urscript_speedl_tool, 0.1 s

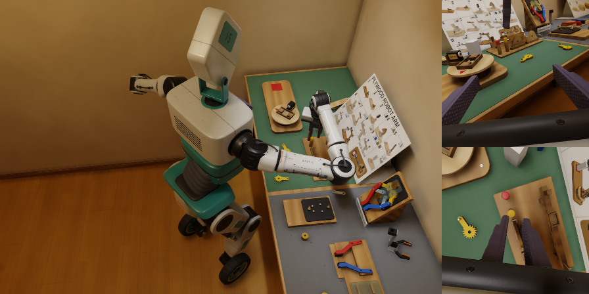R 360 1291 1110, 8 98 19, 93 -1 -36, 24. L 45 1327 1272, 84 18 -51, -51 0 -86, 128. Base. Camera 1407, -4 77 63, 100 5 0

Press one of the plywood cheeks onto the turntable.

speedl(in_tool([-0.229, 0.113, -0.068, 0.12, -0.07, -0.74]), a=5) # right
rq_move(207) # right
speedl(in_tool([0.000, 0.000, 0.000, 0.00, 0.00, 0.00]), a=5) # left
rq_move(0) # left
set_base([0.000, 0.000, 0.00])
